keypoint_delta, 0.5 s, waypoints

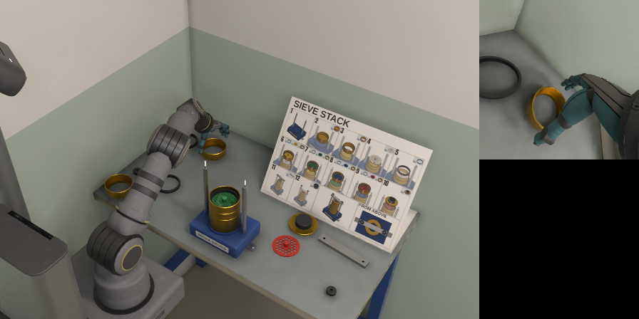R -72 1166 1432, 0 100 0, 64 0 77, 81, tips 13 -18 100, 18 96 100, 3 96 101. Base. Camera 1207, 1 65 76, 100 -1 0

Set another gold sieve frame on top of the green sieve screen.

R500518500501500499499500501t500500500i500500500m500500500 B500500500
